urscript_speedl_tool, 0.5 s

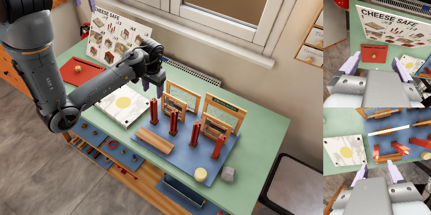R -38 733 664, 0 100 0, 82 0 -57, 59. L -393 637 1173, 0 100 0, 84 0 -55, 94. Base. Camera 978, 0 79 62, 100 0 0

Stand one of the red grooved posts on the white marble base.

speedl(in_tool([0.004, -0.007, 0.063, -0.01, 0.01, 0.00]), a=5) # right
rq_move(114) # right
speedl(in_tool([0.000, 0.000, 0.000, 0.00, 0.00, 0.00]), a=5) # left
rq_move(0) # left
set_base([0.000, 0.000, 0.000])
